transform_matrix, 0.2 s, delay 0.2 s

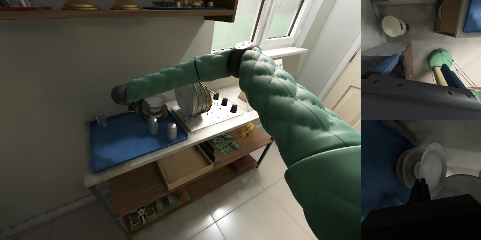R 871 25 123, 58 -45 -68, 54 -43 73, 3. L 443 529 310, 0 0 -100, 0 -100 0, 110. Base. Camera 146 -12 571, 77 -17 -62, -21 -98 1
right matrix: 0.617 0.536 0.577 0.871 0.787 -0.425 -0.447 0.025 0.006 0.729 -0.684 0.123; gripper: 0.003
left matrix: 1.000 0.001 -0.002 0.443 0.001 -1.000 0.000 0.529 -0.002 0.000 -1.000 0.310; gripper: 0.110
base: 0.000 0.000 0.000

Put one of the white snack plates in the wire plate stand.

right matrix: 0.617 0.535 0.577 0.872 0.787 -0.423 -0.449 0.027 0.004 0.731 -0.682 0.138; gripper: 0.000
left matrix: 1.000 0.001 -0.002 0.444 0.001 -1.000 0.001 0.529 -0.002 -0.001 -1.000 0.309
